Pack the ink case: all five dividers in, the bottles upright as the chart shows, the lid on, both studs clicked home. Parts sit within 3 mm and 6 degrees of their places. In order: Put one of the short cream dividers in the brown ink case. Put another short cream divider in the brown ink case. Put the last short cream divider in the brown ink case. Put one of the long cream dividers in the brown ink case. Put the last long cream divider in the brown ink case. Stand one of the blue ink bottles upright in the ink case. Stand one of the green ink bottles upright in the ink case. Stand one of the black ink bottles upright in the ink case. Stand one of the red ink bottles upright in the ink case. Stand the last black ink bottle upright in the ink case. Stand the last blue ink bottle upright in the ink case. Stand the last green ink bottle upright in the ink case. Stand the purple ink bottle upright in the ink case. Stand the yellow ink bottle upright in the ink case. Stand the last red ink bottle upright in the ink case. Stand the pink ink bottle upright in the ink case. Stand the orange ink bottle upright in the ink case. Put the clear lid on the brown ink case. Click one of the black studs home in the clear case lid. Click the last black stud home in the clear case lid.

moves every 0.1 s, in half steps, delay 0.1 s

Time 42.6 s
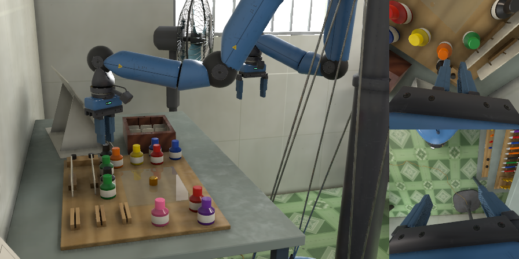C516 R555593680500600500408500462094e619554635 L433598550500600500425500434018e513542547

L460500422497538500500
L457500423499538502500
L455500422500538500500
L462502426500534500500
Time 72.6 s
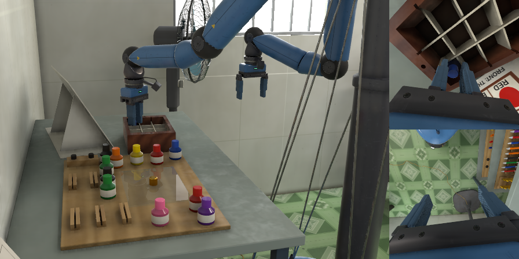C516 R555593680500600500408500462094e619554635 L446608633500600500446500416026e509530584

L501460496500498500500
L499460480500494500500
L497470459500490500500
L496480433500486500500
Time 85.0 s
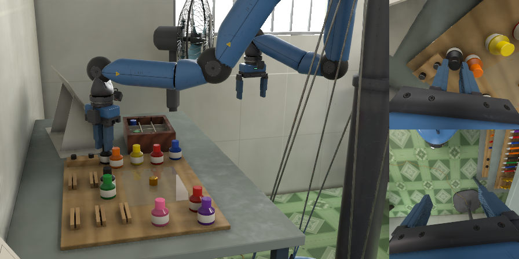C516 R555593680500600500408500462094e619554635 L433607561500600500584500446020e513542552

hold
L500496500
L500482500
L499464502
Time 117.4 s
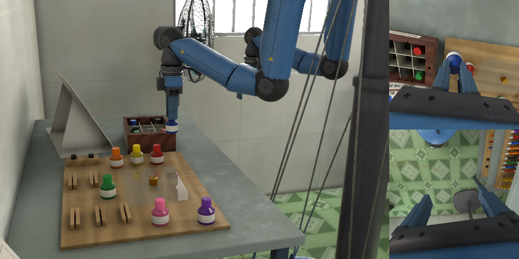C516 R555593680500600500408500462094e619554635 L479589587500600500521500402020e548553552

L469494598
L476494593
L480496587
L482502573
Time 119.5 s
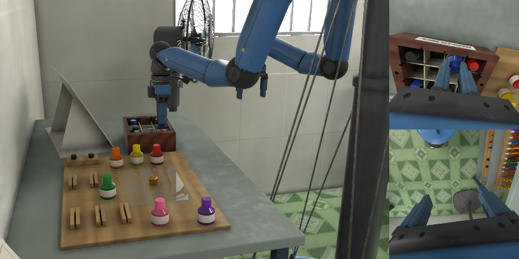C516 R555593680500600500408500462094e619554635 L471604616500600500521500402020e534548566

L500524500
L500512500
hold
hold
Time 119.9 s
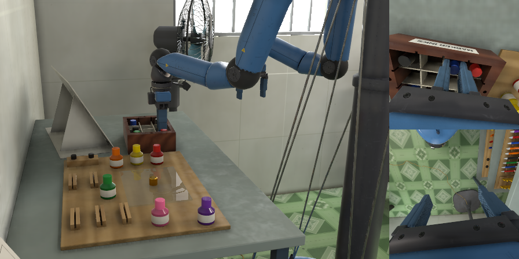C516 R555593680500600500408500462094e619554635 L471608616500600500521500402020e534549566

hold
L500500500
L500502500500500500515
L500502500500500500510
hold
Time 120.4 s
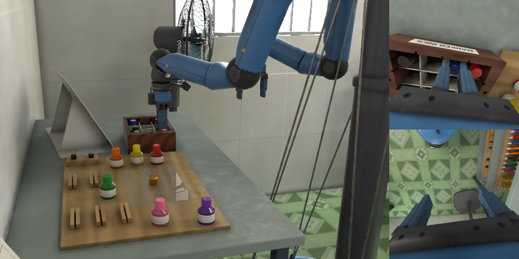C516 R555593680500600500408500462094e619554635 L471608616500600500521500402026e534549566

hold
hold
hold
hold
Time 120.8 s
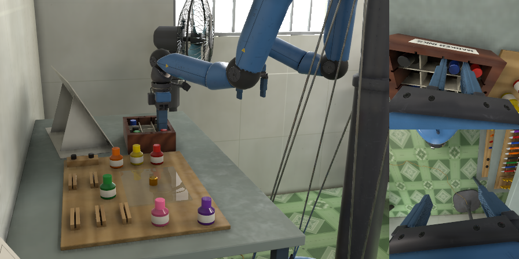C516 R555593680500600500408500462094e619554635 L471608616500600500521500402030e534549566

hold
L501478498
L501460496
L498460482500504500500
L492468463500508500500
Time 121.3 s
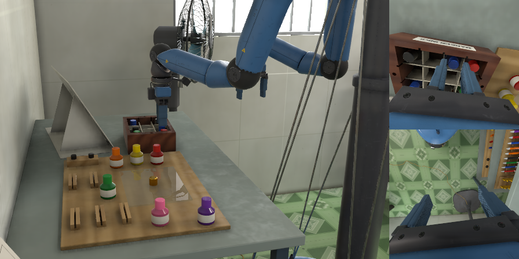C516 R555593680500600500408500462094e619554635 L471602615500600500520500402030e534549565

L485478435500512500500
L481486413498516499507
L481492403498518499500
L479496399500520500500
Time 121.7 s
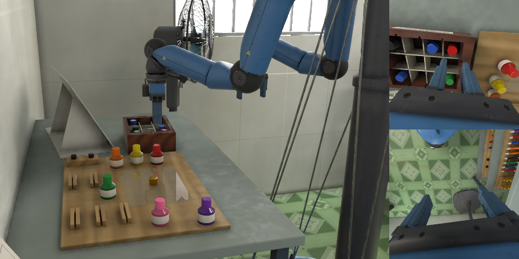C516 R555593680500600500408500462094e619554635 L467598597500600500509500400031e537551558

L476498399500520500500
L475498401500520500500
L475500401497522500500
L475502397497522500500
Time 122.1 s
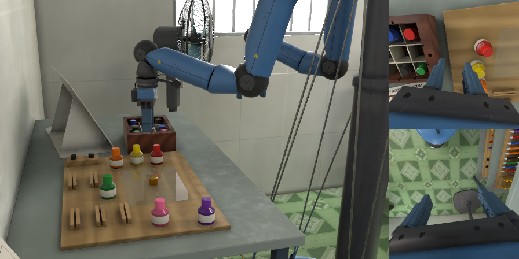C516 R555593680500600500408500462094e619554635 L461598576500600501492501400037e538552552

L475502397499522502500
L477504398499524502500
L477506398498524499500
L472506397498522499500
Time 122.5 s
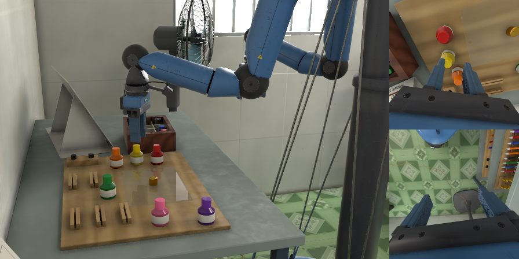C516 R555593680500600500408500462094e619554635 L456599553501600501475501403037e536551548

L475500401499522502500
L477494401499522502500
L474496398497520500500
L471498396497520500500
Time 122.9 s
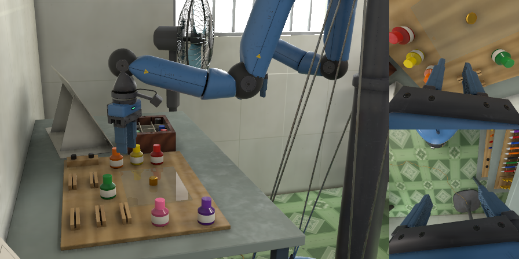C516 R555593680500600500408500462094e619554635 L451598531500600500460501409037e530550542

L473498400500520500500
L477500405500516500500
L481504420497512500500
L484508440497510500500
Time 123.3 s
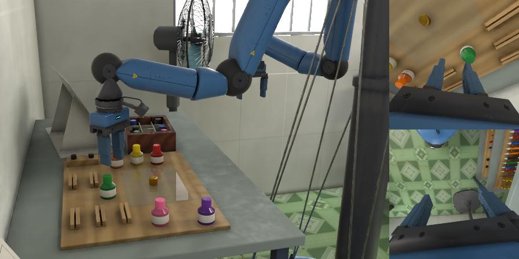C516 R555593680500600500408500462094e619554635 L446599511501600500448501414037e523546535

L490514466
L496518488
L500512497
hold
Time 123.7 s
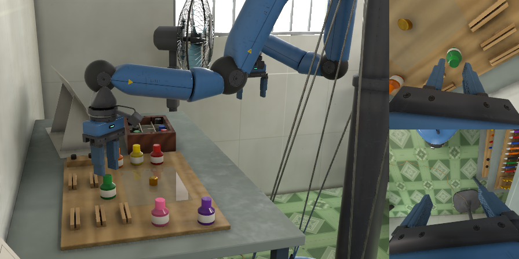C516 R555593680500600500408500462094e619554635 L444602506501600500446500416037e521545533

hold
L503510502
L503520502
L503522502
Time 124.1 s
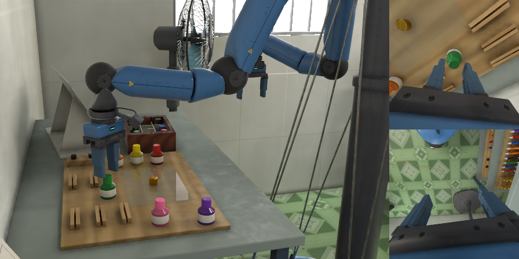C516 R555593680500600500408500462094e619554635 L445604506500600500446500416037e521545533

L502518501
L503510500
hold
L500500500
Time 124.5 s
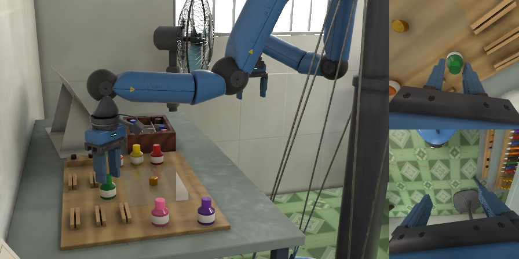C516 R555593680500600500408500462094e619554635 L445607506500600500446500416037e522545533

L500500500500500500463
hold
hold
hold
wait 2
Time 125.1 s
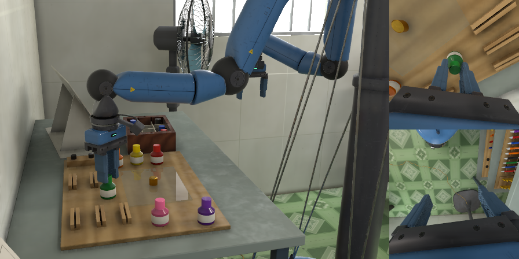C516 R555593680500600500408500462094e619554635 L445607506500600500446500416021e522545533

hold
hold
L500496500
L500482500
L500462500
